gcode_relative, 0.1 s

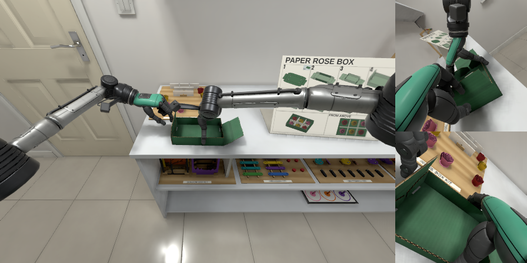R 636 -20 806, 1 0 -100, 100 -1 1, 96, tips 15 -23 117, 21 119 115, 4 117 119, -13 121 112, -29 110 99. L 641 123 850, 0 -44 -90, 1 90 -44, 10, tips 15 -29 124, 15 -64 125, 6 -43 75, -10 -40 66, -21 -39 60. Base. Head 0 27. Camera 202 0 1191, 74 0 -67, 0 -100 0

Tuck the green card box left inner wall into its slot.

T2 G91 G1 X0.9 Y-4.7 Z-2.0 A1.1 B0.0 C0.0 S10.1
